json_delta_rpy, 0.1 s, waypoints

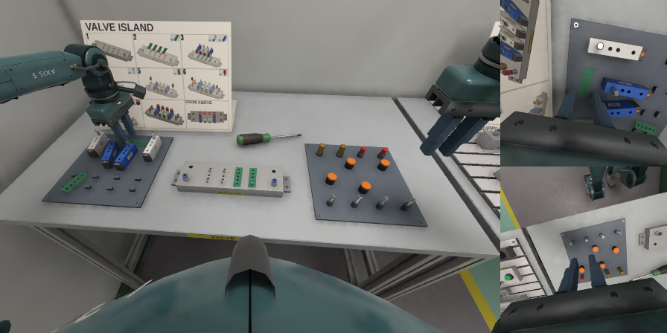R 363 -306 191, 0 0 -100, 7 100 0, 20. L 588 354 28, 0 0 -100, -99 15 0, 29. Base. Head 0 48. Camera 108 0 428, 67 0 -74, 0 -100 0

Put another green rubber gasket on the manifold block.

{"right": {"position": {"x": 0.0, "y": 0.0, "z": 0.5}}, "left": {"position": {"x": 0.1, "y": 0.0, "z": -17.1}, "rotation": {"roll": 0.0, "pitch": -0.1, "yaw": 0.0}}, "base": {"forward": 0.2, "left": -0.5, "turn_left": 0.0}, "head": {"pan": -0.3, "tilt": -0.2}}
